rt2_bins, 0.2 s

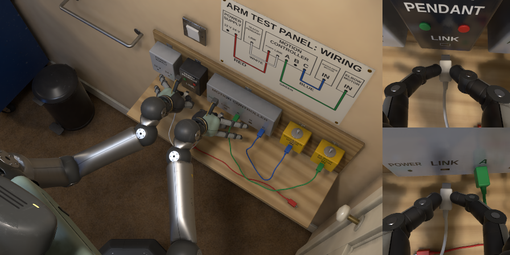R 683 90 135, 68 10 -73, 20 -98 5, 9, tips 0 -15 143, 23 104 128, 0 12 145, -23 99 133. L 660 233 136, 66 17 -73, 19 -98 -6, 9, tips 0 13 143, 23 -103 128, 0 -14 145, -23 -103 128. Base. Camera 227 -325 1395, 26 33 -91, 71 -70 -5

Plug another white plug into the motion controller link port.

0 130 129 128 128 128 128 255 128 128 128 128 128 128 128 128 128 128 128 128 130 129 128 128 128 128 254 128 128 128 128 128 128 128 128 128 128 128 128 128 128 128
